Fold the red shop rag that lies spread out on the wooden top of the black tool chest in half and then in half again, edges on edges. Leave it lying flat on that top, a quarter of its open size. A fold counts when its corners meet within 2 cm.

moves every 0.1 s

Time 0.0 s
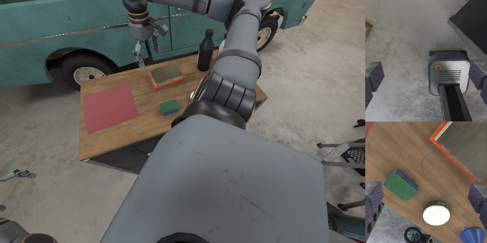C562 R467586373500600500542500591106e546539355 L346635247500600500542500591106e419590213

R503499498 L501499498
R503497498 L501497499
R503490498e500489500 L501490499e499489501
R503481498e500480500 L501481499e499480501
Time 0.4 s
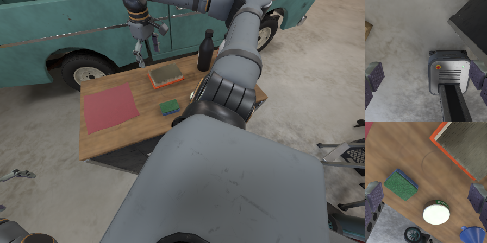C562 R467585373500600500542500591106e546539355 L346635247500600500542500591106e419591213

R503471498e500468499 L501471498e498472501
R503467498e500458498 L501466498e498469501
R503467497e500459498 L501467498e498469501
R502469497e500464499 L501469498e498469501
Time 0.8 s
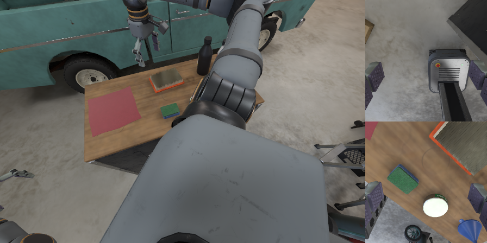C562 R467584373500600500542500591106e546537355 L345633247500600500542500591106e419591213

R502471498e500468500 L501471498e499469501
R502473499e500472500 L501473499e499469501
R502478499e499484502 L501478499e499471500
R503486498 L501486499
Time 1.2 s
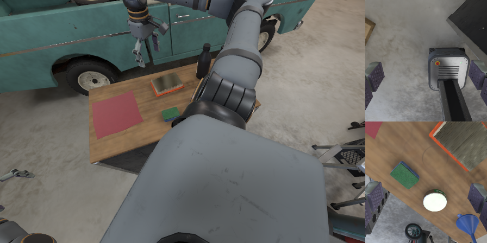C562 R467585373500600500542500591106e546538355 L346634247500600500542500591106e419591213

hold
hold
hold
hold
R502499498
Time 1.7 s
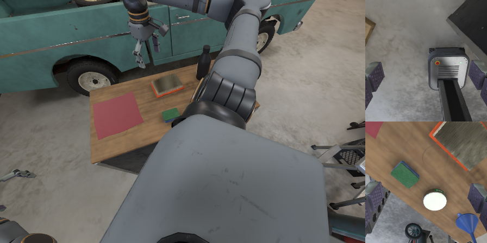C562 R467586373500600500542500591106e546539355 L346635247500600500542500591106e419590213

R501502499500498501500
R499507501500497503500e497514503
R495513503500494504500e498529503
R491519505500492506500e494537505
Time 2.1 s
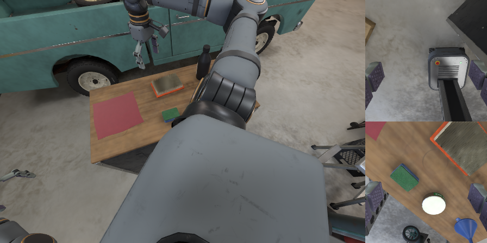C562 R465588374497600499538502593106e546542356 L346635247500600500542500591106e419590213

R488525506500490506500e494542503
R484531505500489507500e492550501
R480536504501488508500e488557499
R476540501501487509500
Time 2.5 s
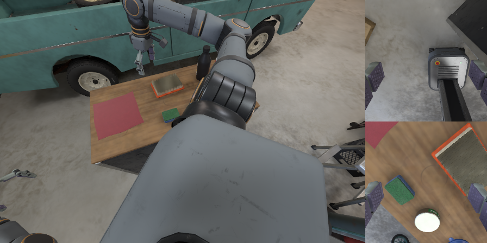C562 R459599377490599498526504597106e543557356 L346635247500600500542500591106e419590213

R472544497501485509500
R467547492501484509500
R463550487501484509500
R459550480502483509500
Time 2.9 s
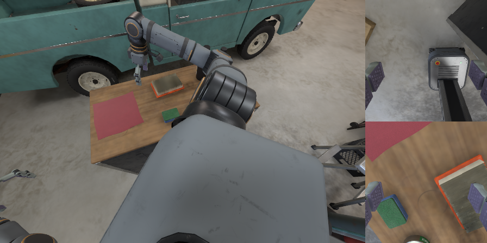C562 R449615375480598496508506600106e536578352 L346635247500600500542500591106e419590213

R456549473502483509500 L501499498
R454547466502483508500
R453543460502483507500
R453539455502483506500
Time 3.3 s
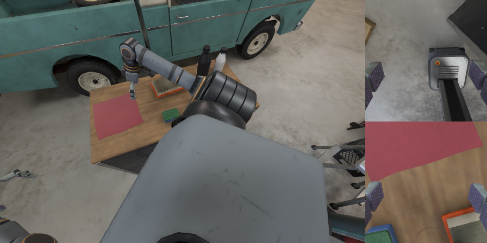C562 R434630365473596493488504599106e523598341 L346635247500600500542500591106e419590213

R454533452502483506500
R457528450501484505500
R460522450501485504500
R465517452501487504500
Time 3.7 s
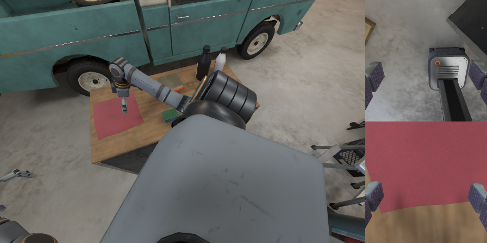C562 R420640350470595489471502596106e509610326 L346635247500600500542500591106e420590213

R469512456501488503500
R475508462501490503500
R480505469501492502500
R487503477500494502500
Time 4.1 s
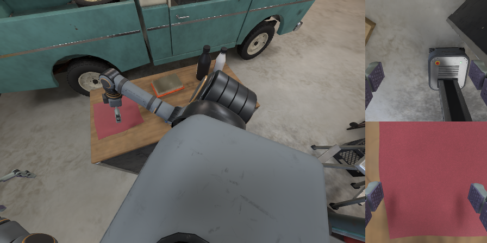C562 R412643338469594486460500592106e501614314 L346635247500600500542500591106e420590213

R492501485
hold
hold
hold
hold
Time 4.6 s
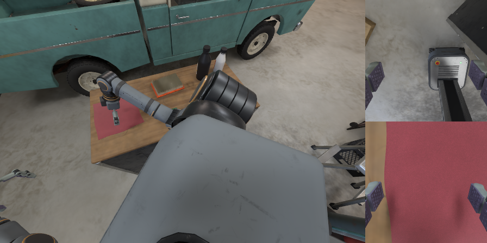C562 R410644336469594485458500591106e499615311 L346635247500600500542500591106e420590213

hold
hold
R502498499
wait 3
R502512499501500500489
R503525499501500500484
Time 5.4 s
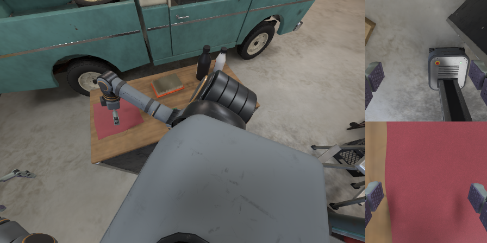C562 R410644336469594486458500591106e499615311 L346635247500600500542500591106e420590213

R503533499
R503533499
R502528500500500500500
R502522500
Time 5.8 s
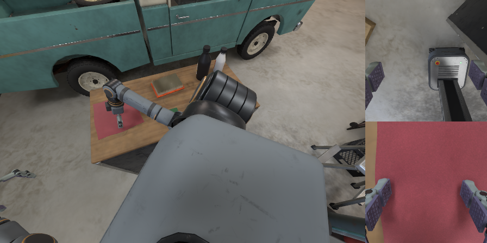C562 R411655336469594486458500591090e501617309 L346635247500600500542500591106e420590213

hold
R501506499
hold
hold
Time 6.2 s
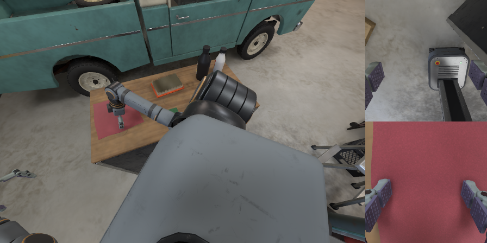C562 R410657336469594486458500591092e501617309 L346635247500600500542500591106e419590214

hold
R507504492
R512504483
R518504474
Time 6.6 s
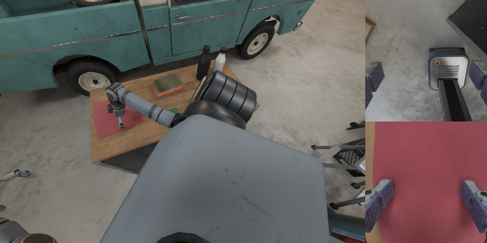C562 R411657334468594487458499591091e502618307 L346635247500600500542500591106e419590213

R522503467
R524503463
R525503462
R523503464
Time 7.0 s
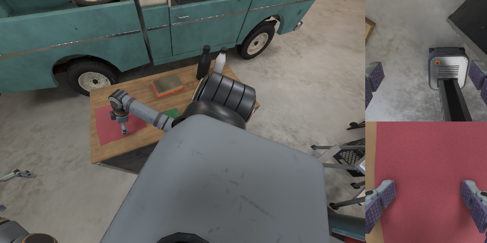C562 R418657325468594488458497591091e509621299 L346635247500600500542500591106e420591213

R520501469
R514491478
R508481488498502498492
R500474501498511497500
